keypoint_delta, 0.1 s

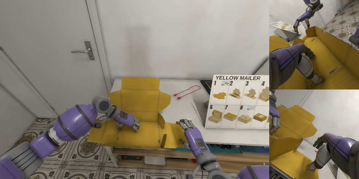R 226 494 240, -9 74 66, -6 -67 74, 69, tips 15 4 124, 22 88 125, 4 89 125, -12 89 122. L -37 537 275, 2 100 6, -100 1 10, 76, tips 16 -1 124, 21 -91 126, 4 -92 125, -13 -92 122. Base. Camera 1314, 0 66 75, 100 0 0

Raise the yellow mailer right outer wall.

R495536441490474544488458513t500500500i500500500m500500500r500500500 L500512499502499499493501500t500498500i500499499m500500500r500500500 B500500500
